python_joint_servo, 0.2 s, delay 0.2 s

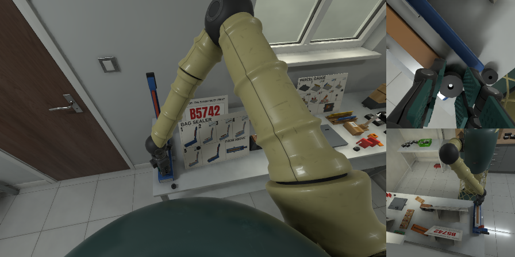R joints 115 -5 37 118 -87 -31 165, 501 96 104, -1 0 -100, -83 -55 0, 23. Torso joints 803. Base. Head -8 49. Camera 128 -11 848, 65 -9 -76, -13 -99 0
arm.servo_j([2.012, -0.089, 0.653, 2.062, -1.512, -0.545, 2.878])
arm.gripper.move(0.023)
torso.move(0.803)
base.move(0.000, 0.000, 0.000)
head.move(-0.132, 0.856)

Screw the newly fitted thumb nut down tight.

arm.servo_j([2.013, -0.087, 0.655, 2.062, -1.508, -0.546, 2.885])
arm.gripper.move(0.036)
head.move(-0.134, 0.854)
